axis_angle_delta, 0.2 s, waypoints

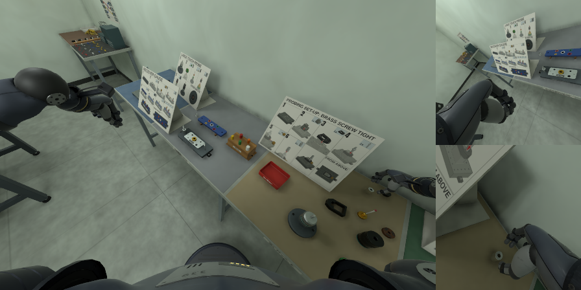R 402 -712 67, 0 0 -100, 94 -35 0, 39, tips 15 20 124, 24 74 125, 6 74 126, -10 40 66, -21 39 60. L 518 360 331, 0 -1 -100, -99 -17 0, 0, tips 15 -45 123, 24 -50 125, 6 -51 125, -10 -43 56, -22 -42 51. Base. Head 0 50. Camera 127 0 678, 64 0 -77, 0 -100 0

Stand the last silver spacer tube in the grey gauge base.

right position: 0.0 0.1 -1.6; rotation: 0.28 -0.15 0.95 0.5; gripper: 3.9; thumb: 0.0 0.0 0.0; index: 0.0 0.0 0.0; middle: 0.0 0.1 0.0; ring: 0.0 0.0 -0.1; little: 0.0 0.0 0.0
left position: 0.0 0.0 0.0; rotation: 0.64 -0.05 0.77 0.3; gripper: 0.0; thumb: 0.2 -1.4 -0.6; index: -0.2 0.8 -0.3; middle: 0.0 0.6 -0.3; ring: 0.0 0.0 0.0; little: 0.1 0.1 0.1
base: 0.1 0.0 0.0
head: 0.7 -0.1
